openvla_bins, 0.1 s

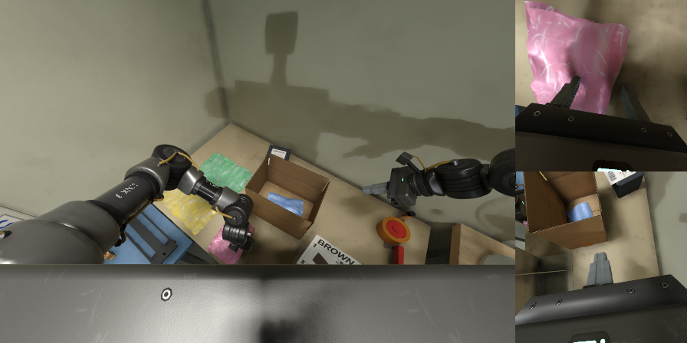R 364 62 569, -50 22 84, 50 -72 48, 0. L -70 304 718, -1 56 83, 86 43 -28, 73. Base. Head 0 56. Camera 784, 0 -56 -83

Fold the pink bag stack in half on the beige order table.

128 128 128 128 128 128 0 128 128 128 128 128 128 75 128 128 128 128 128
